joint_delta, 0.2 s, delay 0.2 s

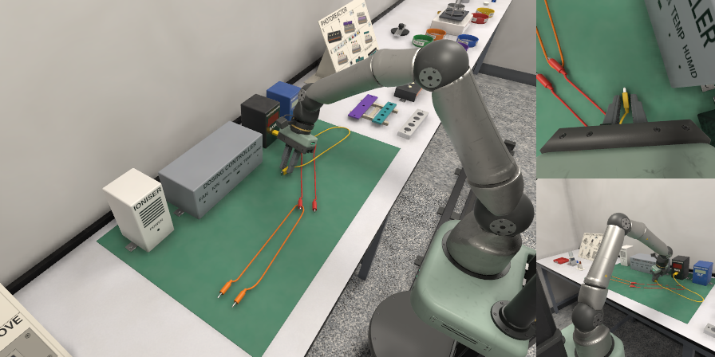R joints -8 32 -16 97 40 56 -108, 593 58 824, 8 40 -91, 98 -20 0, 18. Torso joints 367. Base. Camera 177 762 1525, 42 -61 -68, -82 -57 0

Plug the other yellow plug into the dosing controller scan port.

R504492497496494511502500 B500500500
